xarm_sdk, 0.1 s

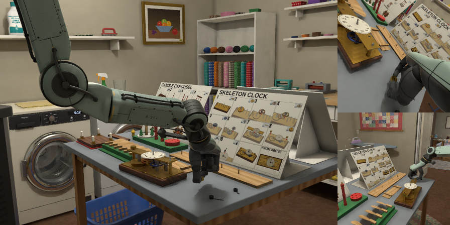R 493 -215 25, 0 0 -100, 100 9 0, 7, tips 22 37 128, 24 73 130, 8 53 76, -13 51 68. Base. Camera -456 -642 415, 86 49 -16, 49 -87 -3
arm.set_servo_cartesian([492.5, -215.1, 24.8, -180.0, 0.1, 94.9])
arm.set_gripper_position(49)
arm.move_thumb(22.4, 37.2, 127.9)
arm.move_index(24.1, 72.6, 130.5)
arm.move_middle(7.8, 53.4, 76.4)
arm.move_ring(-13.3, 50.8, 67.9)
base.move(0.0, 0.0, 0.0)

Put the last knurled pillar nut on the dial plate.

arm.set_servo_cartesian([493.0, -215.3, 28.6, -180.0, 0.1, 94.9])
arm.set_gripper_position(0)
arm.move_thumb(23.2, 42.6, 125.8)
arm.move_index(25.1, 67.2, 127.9)
arm.move_middle(7.8, 53.5, 76.3)
arm.move_ring(-13.3, 50.8, 67.8)
base.move(0.1, 0.0, 0.0)
